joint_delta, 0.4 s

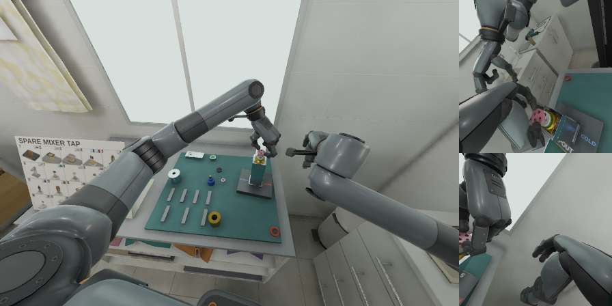R joints 44 60 -48 134 19 -89 77, 563 -137 243, 33 -4 -94, 94 -10 33, 65, tips 17 6 123, 27 87 125, 6 88 124, -13 41 67. L joints 65 34 -41 86 97 -91 -59, 577 9 208, 11 1 -99, 44 90 6, 12, tips 17 -26 108, 26 -64 109, 6 -45 64, -14 -42 56. Torso joints 636. Base. Head 15 43. Camera 131 21 597, 71 19 -68, 26 -97 0

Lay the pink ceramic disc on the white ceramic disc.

R500500500500500500500501t500500500i500500500m500500500r500500499 L495500497504495503493488t500495498i499507497m500500500r500501500 B500500500
